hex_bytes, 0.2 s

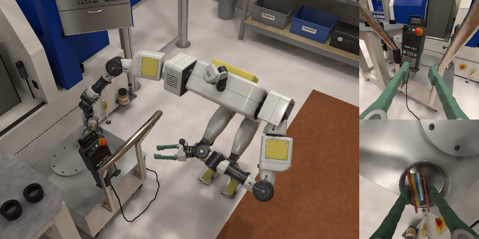R -588 1800 1608, 0 100 0, -99 0 -14, 35. L -114 1508 1186, -96 22 16, 19 10 98, 48. Camera 2269, 0 73 69, 100 0 0

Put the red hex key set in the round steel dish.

77A88B80C800800800FFF8008008008008008009CA
